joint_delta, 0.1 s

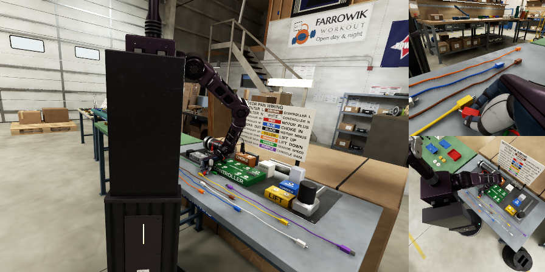R joints 22 59 -86 65 144 -57 -94, 180 -275 11, -58 25 -77, 40 92 0, 2, tips 14 29 105, 13 50 105, 5 37 61, -8 34 54, -18 33 49. Torso joints 899. Base. Camera -797 -91 463, 96 -16 -24, -15 -99 8

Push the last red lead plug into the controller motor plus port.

R499508500516498510502498t500514494i502487495m500500497r500500499l501500499 B500500500
